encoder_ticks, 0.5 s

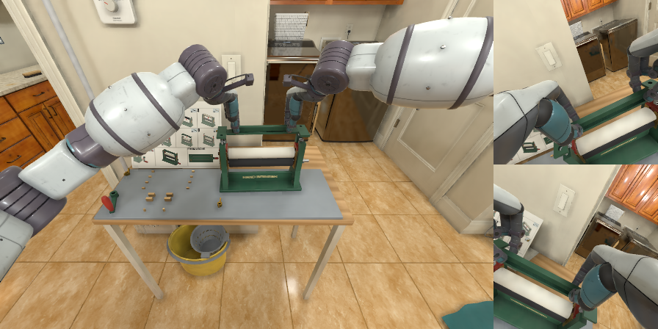R joints 139 50 -112 105 66 -55 69, 824 -197 279, 9 11 -99, 99 -4 9, 0, tips 21 44 152, 24 71 155, 9 56 79. L joints 99 27 -58 99 45 -84 60, 832 -16 279, 8 -20 -98, -99 5 -9, 0, tips 22 -44 153, 24 -72 155, 9 -55 79. Torso joints 443. Base. Head -4 38. Camera 221 -6 591, 78 -6 -62, -8 -100 0
3628,2618,776,3239,2803,1417,2836,0,21,44,152,24,71,155,9,56,79,3169,2360,1384,3179,2560,1097,2728,0,22,-44,153,24,-72,155,9,-55,79,443,0,0,2048,1998,2481

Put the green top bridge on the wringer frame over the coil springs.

3618,2621,776,3244,2790,1421,2843,0,25,75,139,31,36,137,9,56,79,3159,2362,1382,3183,2552,1104,2730,0,27,-76,139,31,-37,138,9,-55,79,444,0,0,2048,1999,2481
